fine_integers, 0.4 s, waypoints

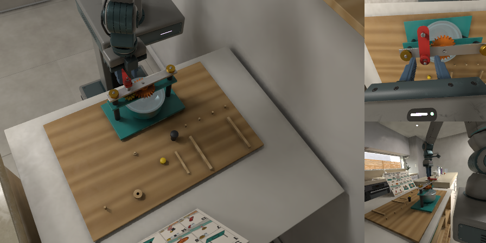R 400 -135 233, 0 0 -100, -7 100 0, 38. Base. Camera 927 -333 954, -38 33 -87, 50 86 11
40036,-13495,23284,-1036,31358,-25,3808,0,0,0

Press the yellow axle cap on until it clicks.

44240,-13177,25348,-4154,31156,-73,3808,0,-2,2
